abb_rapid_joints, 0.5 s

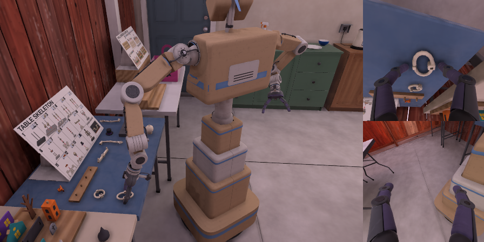R joints -29 82 -39 118 -61 15 72, -114 -324 163, -65 56 -51, 74 62 -26, 126, tips 0 -74 146, 0 74 147. L joints 153 110 74 66 48 -20 77, -139 664 16, 12 33 -94, -94 34 0, 64, tips 0 40 146, 0 -40 146. Torso joints 546. Base. Camera -928 819 881, 74 -43 -53, -51 -86 -1
T_ROB_R: MoveAbsJ [-28.9,81.8,-39.4,117.9,-61.1,15.1,72.1], vmax, fine, tool0;
T_ROB_R: g_MoveTo 126.1;
T_ROB_R: Set_thumb [0.0,-74.4,146.1];
T_ROB_R: Set_index [0.0,73.7,146.7];
T_ROB_L: MoveAbsJ [152.9,110.1,73.7,65.8,47.6,-20.0,76.7], vmax, fine, tool0;
T_ROB_L: g_MoveTo 63.9;
T_ROB_L: Set_thumb [0.0,40.1,145.9];
T_ROB_L: Set_index [0.0,-40.4,146.0];
Set_torso [546.3];
Set_base [0.0,0.0,0.0];

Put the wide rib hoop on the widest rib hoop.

T_ROB_R: MoveAbsJ [-29.0,81.8,-39.4,118.0,-61.1,15.1,72.2], vmax, fine, tool0;
T_ROB_R: Set_index [0.0,73.6,146.8];
T_ROB_L: MoveAbsJ [153.0,110.3,73.8,65.4,47.3,-19.8,77.0], vmax, fine, tool0;
T_ROB_L: g_MoveTo 36.7;
T_ROB_L: Set_thumb [0.0,30.6,145.9];
T_ROB_L: Set_index [0.0,-32.4,147.0];
